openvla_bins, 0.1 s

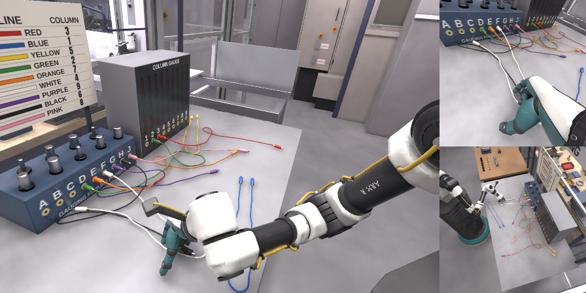R -127 244 565, -42 87 27, -20 -37 91, 51, tips 15 2 124, 15 91 125, 6 43 74, -10 40 66, -21 39 59. Base. Camera 515, 8 -87 -48

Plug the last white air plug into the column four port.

119 126 131 128 128 128 136 128 128 128 128 128 128 128 128 128 128 128 128 128 128 128 128 128 128
